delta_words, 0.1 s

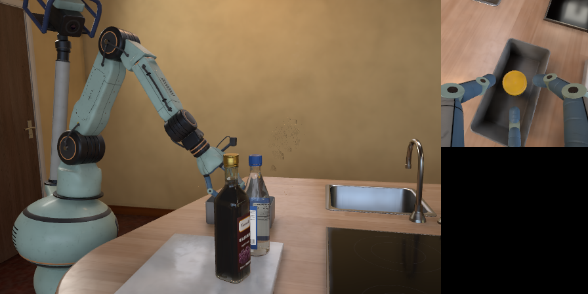R 36 305 1102, 62 78 5, -32 31 -89, 64, tips 0 -40 147, 34 20 147, -35 20 147. Camera 1320, 0 16 99, 100 2 0

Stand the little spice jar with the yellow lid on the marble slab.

R right 6 down 8 tipaway 0 close 6t500502499i498499500m502499499
